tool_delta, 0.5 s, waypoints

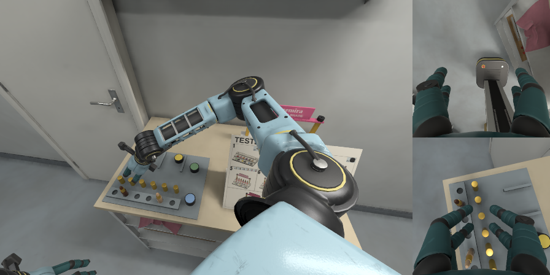R -265 537 359, -47 86 18, 38 1 93, 27, tips 19 -21 131, 19 22 131, -19 22 131, -19 -22 131. L -349 543 12, 0 100 0, 64 0 77, 112, tips 19 66 131, 19 -66 131, -19 -66 131, -19 66 131. Base. Head -50 45. Camera 662, 0 70 71, 100 0 0

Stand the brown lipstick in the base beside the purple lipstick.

R525439522512504480501t500501500i500500500m500500500r500500500 L500500500 B500500500
